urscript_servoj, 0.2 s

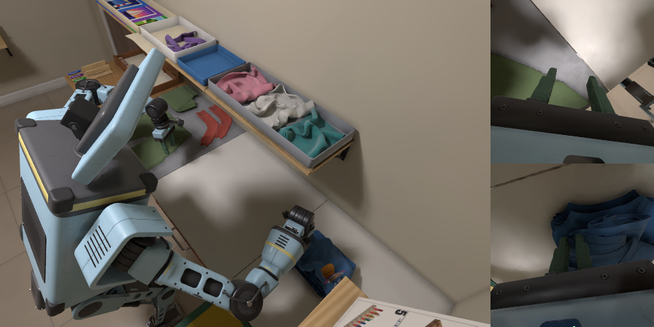R joints 65 49 -32 84 50 -102 105, 526 -462 820, 0 -14 -99, 100 0 0, 12. L joints 98 64 -81 124 85 -80 4, 407 251 882, 0 -17 -98, -82 -56 10, 50. Torso joints 416. Base. Camera 63 -659 1831, 44 49 -75, 77 -64 3
servoj([1.1374, 0.8596, -0.5655, 1.4718, 0.8769, -1.7821, 1.8273]) # right
rq_move(226) # right
servoj([1.7071, 1.1137, -1.4141, 2.1649, 1.4796, -1.3949, 0.0717]) # left
rq_move(138) # left
set_torso([0.416])
set_base([0.000, 0.000, 0.0000])

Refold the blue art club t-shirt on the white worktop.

servoj([1.1381, 0.8585, -0.5661, 1.4668, 0.8756, -1.7786, 1.8244]) # right
rq_move(235) # right
set_base([0.000, 0.000, 0.0001])
